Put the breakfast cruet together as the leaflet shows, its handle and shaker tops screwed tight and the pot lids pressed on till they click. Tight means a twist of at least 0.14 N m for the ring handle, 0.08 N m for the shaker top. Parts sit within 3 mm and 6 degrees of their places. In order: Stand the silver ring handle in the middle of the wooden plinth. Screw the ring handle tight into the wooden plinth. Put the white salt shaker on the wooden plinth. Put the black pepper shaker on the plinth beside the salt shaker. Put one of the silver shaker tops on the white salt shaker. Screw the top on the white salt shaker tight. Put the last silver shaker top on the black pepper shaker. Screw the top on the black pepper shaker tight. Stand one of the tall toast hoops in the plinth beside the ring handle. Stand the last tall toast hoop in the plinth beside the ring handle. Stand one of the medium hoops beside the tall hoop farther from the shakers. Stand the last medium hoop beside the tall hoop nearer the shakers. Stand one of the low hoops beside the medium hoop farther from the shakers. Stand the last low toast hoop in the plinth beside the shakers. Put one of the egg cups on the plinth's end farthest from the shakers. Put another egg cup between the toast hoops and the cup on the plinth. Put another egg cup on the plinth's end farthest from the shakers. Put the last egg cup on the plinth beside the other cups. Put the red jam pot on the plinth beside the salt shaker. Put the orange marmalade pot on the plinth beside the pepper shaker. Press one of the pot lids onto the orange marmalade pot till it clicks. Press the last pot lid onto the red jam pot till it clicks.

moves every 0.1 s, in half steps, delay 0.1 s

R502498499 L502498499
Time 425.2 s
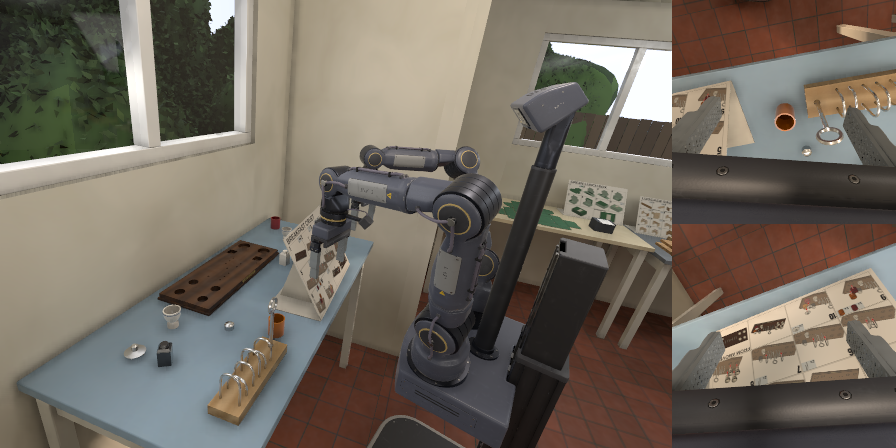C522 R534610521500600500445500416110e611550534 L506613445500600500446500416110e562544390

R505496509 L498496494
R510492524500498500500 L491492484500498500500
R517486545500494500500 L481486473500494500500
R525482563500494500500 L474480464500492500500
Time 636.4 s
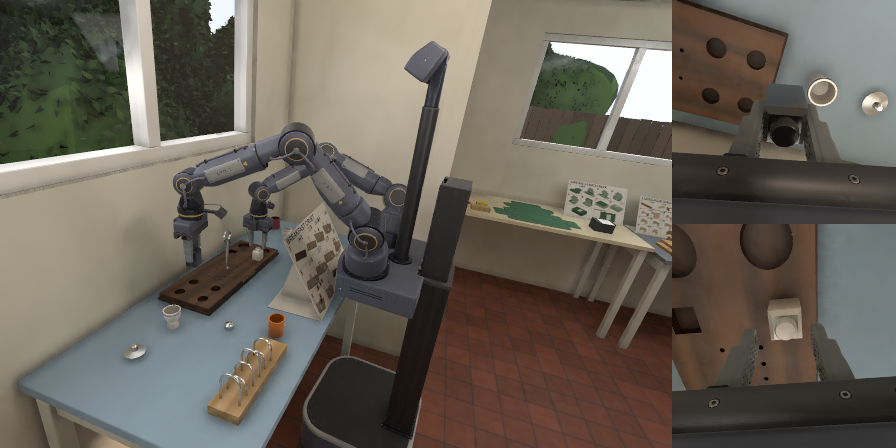C522 R437663564500600500595500469046e497571603 L407633475499600500490500401031e479540476

R512468512 L504486542500504500500
R516456524 L508482562500504500500
R521450530 L512480575500506500500
R531454539 L512480586500508500500
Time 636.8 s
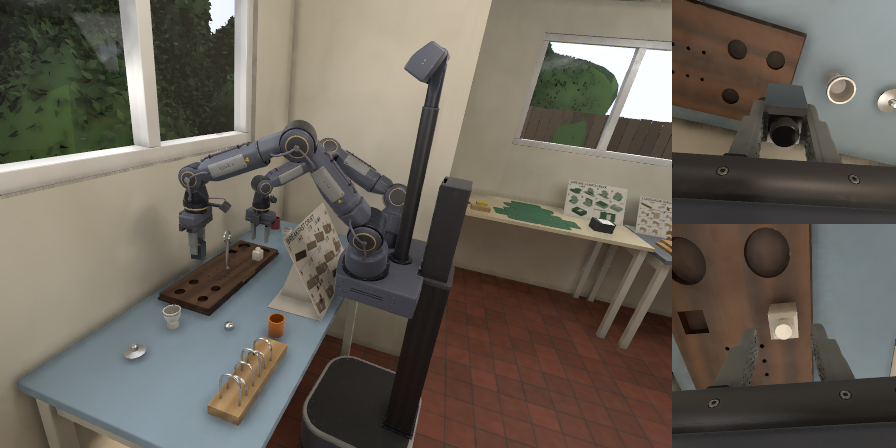C522 R440655567500600500595500469046e500567606 L408630486499600500487500401031e480539479

R541462548499496498500 L511478595500508500500
R549478555499494498500 L508478596500508500500
R554490558502494499500e539476551 L506478597500508500500
R555498555 L506478599500508500500
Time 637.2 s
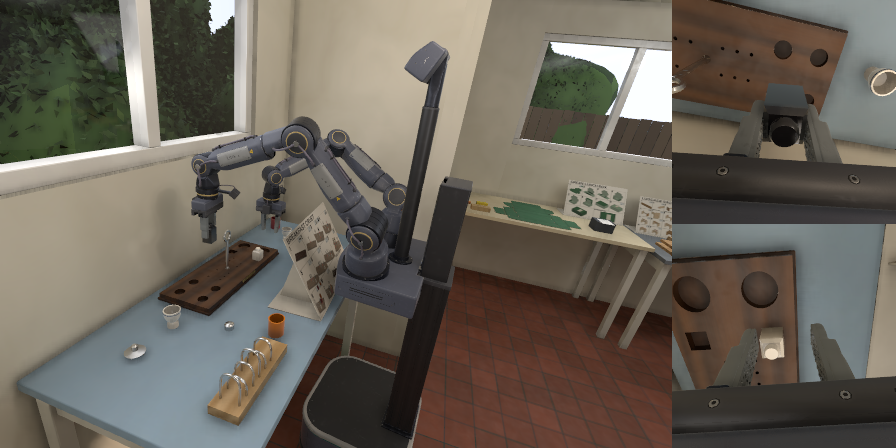C522 R449649578500600500596500472046e508558615 L410626506500600500481500402031e481537487

R555500553500496500500 L506476604500508500500
R553500554500494500500 L505482602502508499500
R552498552500494500500 L504492598502506499500
R553496554500494500500 L501500597500504500500
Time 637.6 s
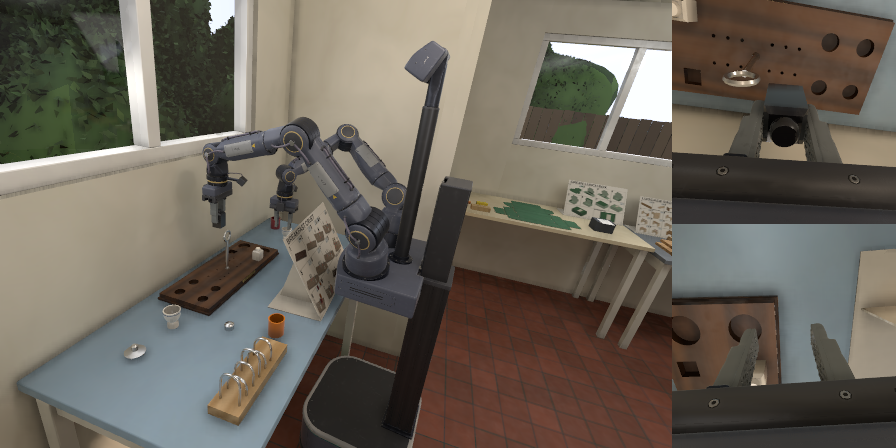C522 R460649590500600500597500476046e518553625 L410622529500600500475500403031e479538496

R554494558499494498500 L502506599500504500500
R557496559499496498500 L502508599501504502500
R557498559500496500500 L501510597501504502500
R557498559500494500500 L500512595500504500500
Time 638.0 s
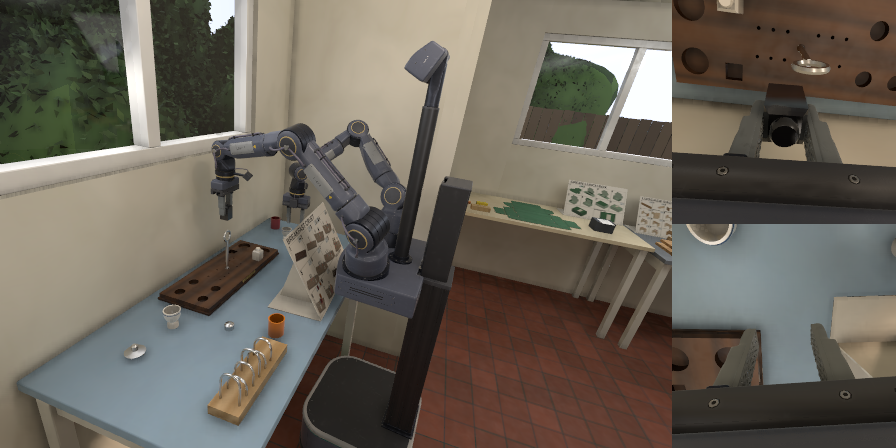C522 R472648602500600500598500480046e529548632 L410624551500600500472500404031e476544509

R556498557500494500500 L497520592
R555500555502496499500 L497544577503502501500
R552504552502496499500e548494521 L499570555501502502500
R547516550500494500500 L500584530
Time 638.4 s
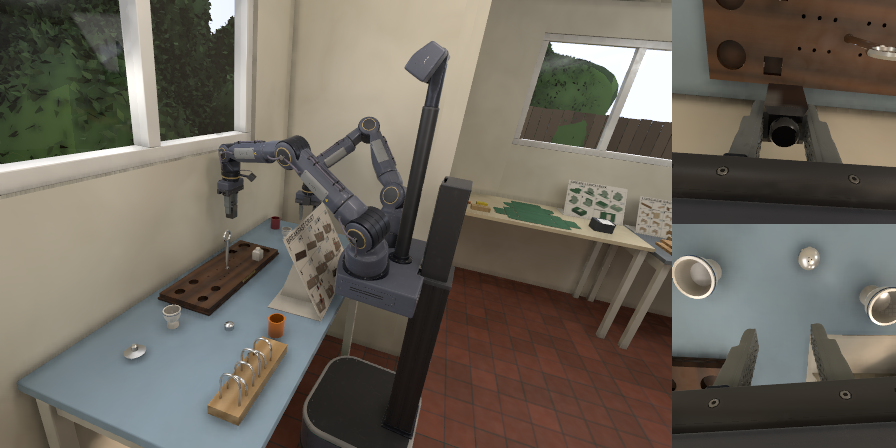C522 R484649615500600500599500484046e542543637 L409632569500600500470500405031e472555522

R541530548 L500590515
R532548530 L500594504
R524564516 L502600499
R516566506 L502588499
